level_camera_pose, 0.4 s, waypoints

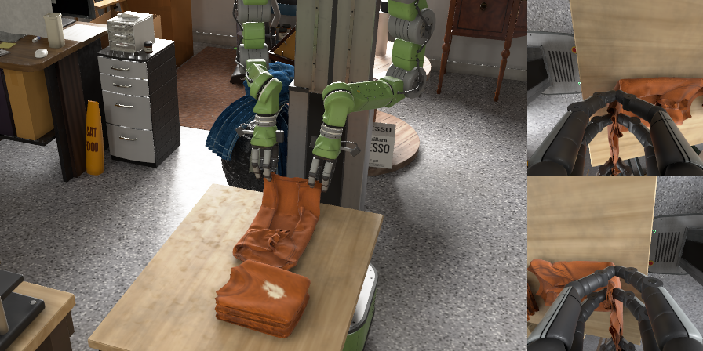R 12 923 1589, 0 98 -21, 34 20 92, 0, tips 18 -5 147, 18 4 148, -18 2 147, -18 -14 147. L 166 925 1536, -17 97 -15, -30 -20 -93, 0, tips 19 5 146, 18 -4 147, -18 -7 145, -18 9 145. Base. Camera 1024, 0 50 86, 100 -1 0
R503731647500598479534520592000t500500500i500500500m500500500r500500500 L541731634483597485470480407000t500500500i500500500m500500500r500500500 B500500500

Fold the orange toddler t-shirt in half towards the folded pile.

R499720634502599484533515593000t500528482i500461471m500463472r500540475 L537720621485598490469486406000t500473483i500539471m500531479r500468480
